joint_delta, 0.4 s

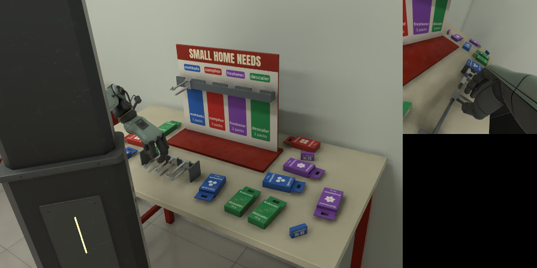R joints 15 -10 91 -34 -97 123, 308 -193 834, 6 -6 -100, -72 -70 0, 23, tips 20 35 149, 31 77 150, 8 77 150, -13 48 80. Torso joints 843. Base. Camera -857 -204 1522, 87 -12 -47, -18 -98 -9

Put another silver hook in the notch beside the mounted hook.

R501504485500510505501t500500500i500500500m500500500r500500500 B500500500
